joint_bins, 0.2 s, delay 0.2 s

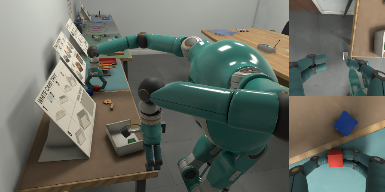R joints 85 76 -70 65 95 -78 27, 577 -472 9, 1 1 -100, 95 -32 1, 27, tips 0 -25 130, 12 19 131, -12 19 131. L joints 116 97 -88 122 -76 82 -42, 418 315 140, 0 0 -100, -1 -100 0, 45, tips 0 31 129, 12 -30 131, -12 -30 131. Torso joints 412. Base. Camera 540 810 629, -18 -86 -47, -98 20 2

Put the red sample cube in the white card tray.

136 134 132 134 128 115 131 20 128 129 128 128 127 128 128 127 128 128 128 128 128 128 128 128 90 128 128 128 128 128 128 128 128 128 128 128 128 128
